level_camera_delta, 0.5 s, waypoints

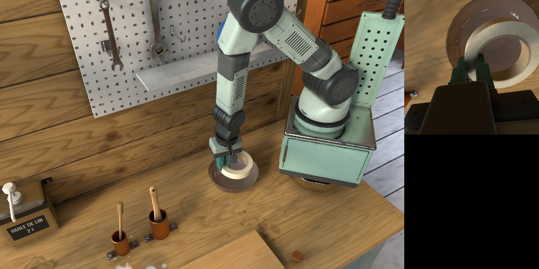R 53 800 775, -4 99 9, 95 1 32, 18. Camera 890, -1 65 76, 100 2 0

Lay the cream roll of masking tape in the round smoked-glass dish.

R497517500499500499482
